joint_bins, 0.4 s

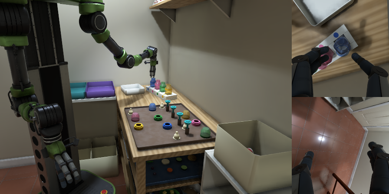R joints 14 -11 117 0 -103 0, 470 -319 856, 66 -17 -73, 71 -18 68, 126, tips 0 -75 146, 12 74 147, -12 74 147. L joints 88 42 62 -14 -67 -158, 87 907 952, 1 -1 -100, -31 95 -1, 54, tips 0 36 146, 12 -35 147, -12 -35 147. Torso joints 644. Base. Camera 994 -642 1350, -51 80 -32, 84 54 0

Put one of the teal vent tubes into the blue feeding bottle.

128 128 128 128 128 128 255 128 128 128 128 128 128 128 128 128 107 95 189 119 98 137 109 128 128 128 128 128 128 128 128 128 128 128 128 128
